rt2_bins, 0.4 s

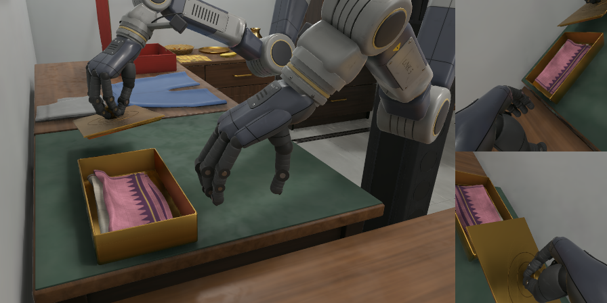R 623 -113 101, 3 -3 -100, 92 40 1, 2, tips 14 38 123, 19 48 123, 6 63 127, -13 51 122, -28 52 109. L 564 280 113, 0 0 -100, -91 41 0, 59, tips 15 -10 124, 21 -84 125, 4 -84 125, -13 -85 122, -28 -87 109. Base. Camera 804 659 359, -45 -80 -41, -88 48 1

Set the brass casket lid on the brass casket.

0 132 158 128 121 121 136 255 128 128 128 128 128 128 128 128 128 128 128 128 128 128 128 128 128 128 128 128 128 97 128 128 128 128 128 128 128 128 128 128 128 128 128 128 128 128 128 128
